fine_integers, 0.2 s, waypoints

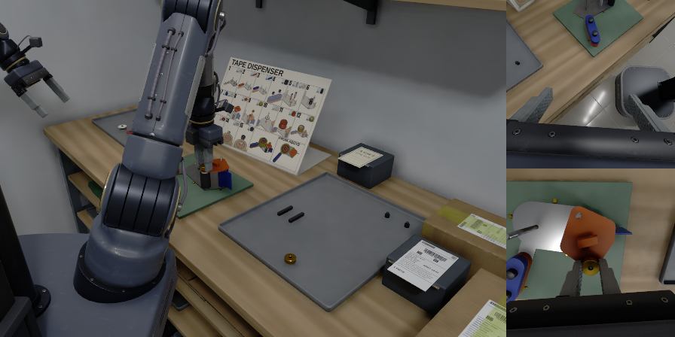R 458 -247 87, 0 0 -100, -66 -75 0, 24. L 538 172 225, -2 -57 -82, -100 4 0, 110. Base. Camera -522 -411 607, 88 3 -47, 3 -100 0
45831,-24715,8724,-29378,11061,13,2395,53829,17195,22490,18346,-19013,5785,11000,0,0,0

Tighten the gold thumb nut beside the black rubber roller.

45820,-24616,8658,-27878,14439,22,1151,53805,17224,22500,18348,-19018,5786,11000,-6,-6,5
